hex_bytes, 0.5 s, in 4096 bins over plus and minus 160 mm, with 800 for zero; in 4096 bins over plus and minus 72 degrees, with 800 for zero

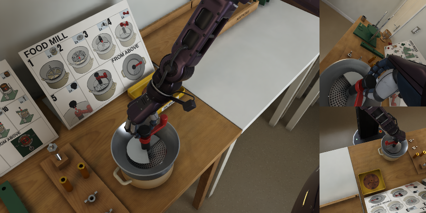R -44 598 379, 0 100 0, -90 0 -44, 28, tips 11 17 104, 20 57 105, 5 57 105, -8 36 47, -18 35 43. Base. Camera 804, 0 79 61, 100 0 0

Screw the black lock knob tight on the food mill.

7F77F880A8077FCBA5D7C8157FB801800800800800800800800800800800800800800800800
